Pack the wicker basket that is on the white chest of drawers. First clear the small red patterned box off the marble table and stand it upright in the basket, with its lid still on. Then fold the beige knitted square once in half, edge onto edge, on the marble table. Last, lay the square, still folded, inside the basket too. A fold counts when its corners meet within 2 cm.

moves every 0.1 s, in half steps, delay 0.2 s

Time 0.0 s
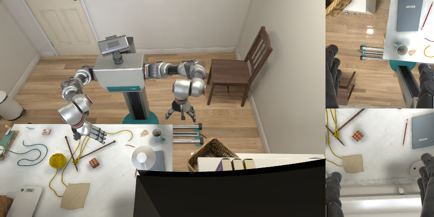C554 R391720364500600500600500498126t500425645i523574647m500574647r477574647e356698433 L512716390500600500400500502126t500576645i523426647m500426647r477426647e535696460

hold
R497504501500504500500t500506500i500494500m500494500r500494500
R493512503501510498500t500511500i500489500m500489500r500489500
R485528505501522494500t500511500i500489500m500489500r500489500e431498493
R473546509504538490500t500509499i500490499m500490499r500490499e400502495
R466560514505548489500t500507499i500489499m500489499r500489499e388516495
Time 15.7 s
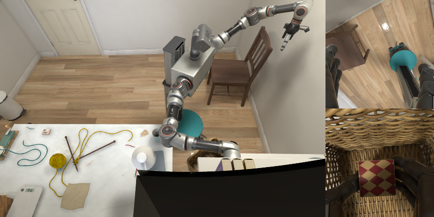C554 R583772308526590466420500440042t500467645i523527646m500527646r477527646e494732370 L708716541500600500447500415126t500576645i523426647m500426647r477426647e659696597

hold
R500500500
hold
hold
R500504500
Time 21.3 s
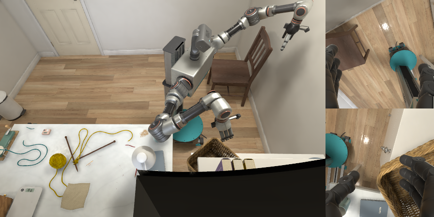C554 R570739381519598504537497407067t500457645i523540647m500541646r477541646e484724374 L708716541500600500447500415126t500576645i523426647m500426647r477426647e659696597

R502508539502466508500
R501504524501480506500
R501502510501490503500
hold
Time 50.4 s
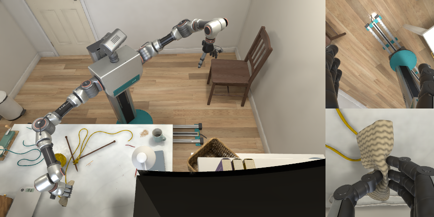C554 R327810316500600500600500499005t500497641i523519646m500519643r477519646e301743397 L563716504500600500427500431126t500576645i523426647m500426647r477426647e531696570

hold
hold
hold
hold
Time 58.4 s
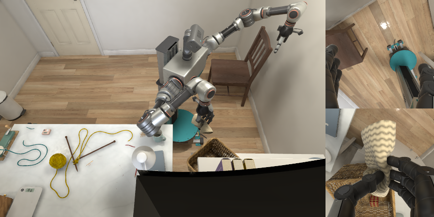C554 R549735392503599485581507558005t500499640i523519646m500521643r477519646e476714377 L699717536500600500444500417126t500576645i523426647m500426647r477426647e653696595

B509505503
hold
hold
hold
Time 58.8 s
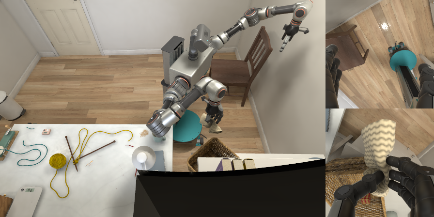C554 R558735392503599485580507559005t500499640i523519646m500521643r477519646e482714376 L706717538500600500445500416126t500576645i523426647m500426647r477426647e658696595

hold
hold
hold
hold
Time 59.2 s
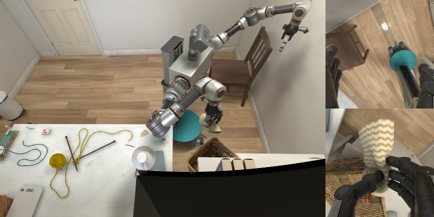C554 R557735392503599485580507559005t500499640i523519646m500521643r477519646e482714376 L705716538500600500445500416126t500576645i523426647m500426647r477426647e657696595

hold
hold
hold
R500498488
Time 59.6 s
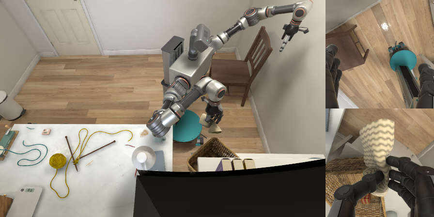C554 R557735392503599485580507559005t500499640i523519646m500521643r477519646e482714376 L705716538500600500445500416126t500576645i523426647m500426647r477426647e658696595

R498496473499500502500
R495492450496500502500e487494506
R495488431496500502500e481484512
R496486415496500502500e487486511
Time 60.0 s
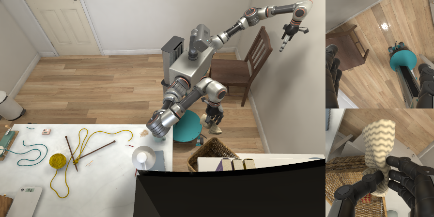C554 R557734386502599484580508559005t500499640i523519646m500521643r477519646e481714377 L705716538500600500445500416126t500576645i523426647m500426647r477426647e658695595

R499488403495500504500e494492506
R503494399e504496500
R511500399496500502500
R514506396
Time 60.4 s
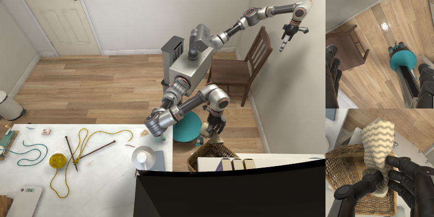C554 R556731369500598483580510559005t500499640i523519646m500521643r477519646e480712378 L705716538500600500445500416126t500576645i523426647m500426647r477426647e658696595

R516508397
R515506406
R514506420
R509504442
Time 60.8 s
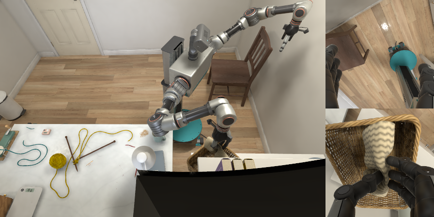C554 R559732347499598483580511559005t500499640i523519646m500521643r477519646e485712376 L705716538500600500445500416126t500576645i523426647m500426647r477426647e658696595

R506502464
R503500483
R500500496
hold
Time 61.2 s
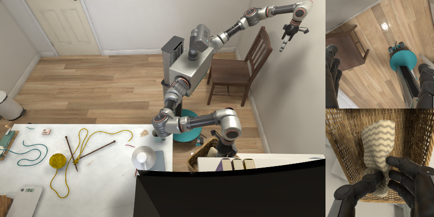C554 R561733336499598482580511559005t500499640i523519646m500521643r477519646e489712376 L705716538500600500445500416126t500576645i523426647m500426647r477426647e658696595

R500500500498500499500
Re499494502
hold
hold
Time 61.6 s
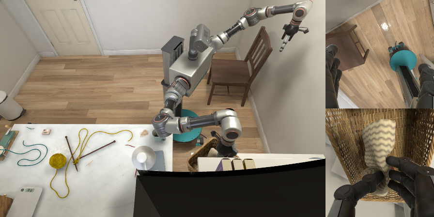C554 R561733336500598481580512559005t500499640i523519646m500521643r477519646e488711376 L705716538500600500445500416126t500576645i523426647m500426647r477426647e658696595

hold
R495526492502500504500
R489554487502500508500
R486572480503500511500
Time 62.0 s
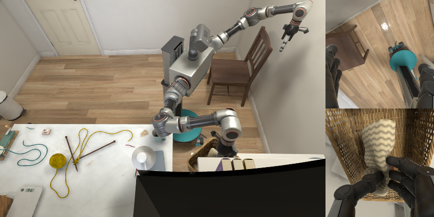C554 R561734336499598481580512559005t500499640i523519646m500521643r477519646e488712376 L705716538500600500445500416126t500576645i523426647m500426647r477426647e658696595

R485578479505500510500
R485578482505500510500e496520495
R487572487504500509500
R489562491502500508500
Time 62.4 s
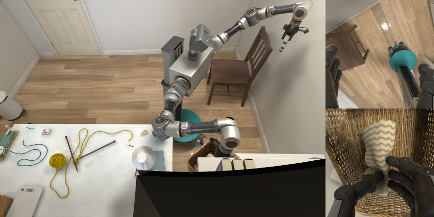C554 R558750332492598484579516559005t500499640i523519646m500521643r477519646e487718374 L705716538500600500445500416126t500576645i523426647m500426647r477426647e658696595

R493558493502502508500
R498552496
R502546501503500502500
R509536508506500499500
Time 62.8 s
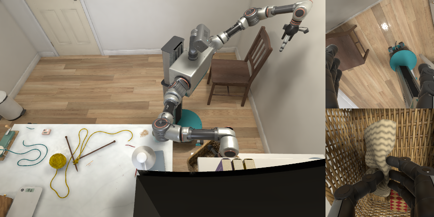C554 R556763330485598486578520559005t500499640i523519646m500521643r477519646e487722373 L705716538500600500445500416126t500576645i523426647m500426647r477426647e658696595

R516526512505500496500
R519522514504500493500
R519522514504500493500
R518522513505500491500
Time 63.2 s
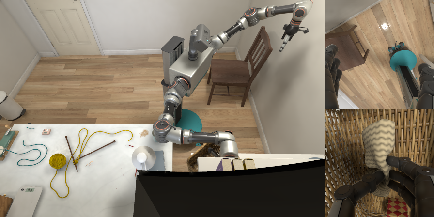C554 R558771332487599490579517559005t500499640i523519646m500521643r477519646e488723372 L705716538500600500445500416126t500576645i523426647m500426647r477426647e658696595

R518520513507500488500
R516518512509500489500
R516516512509500489500e497500501
R514514511506500490500
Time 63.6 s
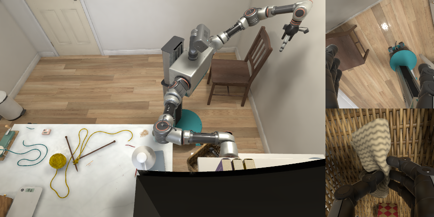C554 R562775335494600494580509560005t500499640i523519646m500521643r477519646e487725372 L705716538500600500445500416126t500576645i523426647m500426647r477426647e658696595

R511510509505498491500
R506508506
hold
R500500500501500498500
